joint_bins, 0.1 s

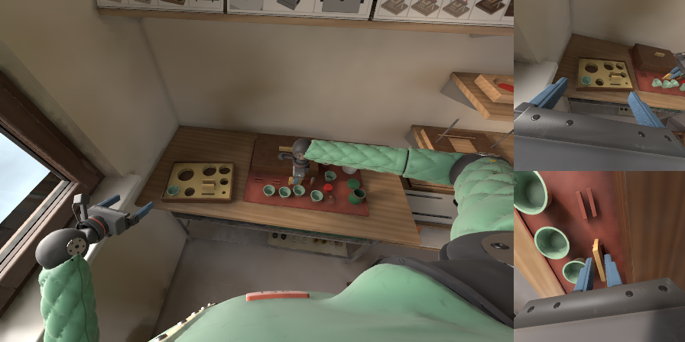R joints 45 55 -76 104 59 -73 -19, 648 -330 58, 0 0 -100, 93 -36 0, 20. L joints -20 12 15 141 43 -67 -23, 532 295 287, 78 -37 -50, -43 -90 0, 110. Torso joints 914. Base. Head -13 52. Camera 131 -19 866, 60 -14 -79, -22 -97 0

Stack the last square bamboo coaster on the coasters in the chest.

128 128 128 128 128 128 128 33 128 128 128 128 128 128 128 255 128 128 128 128 128 128
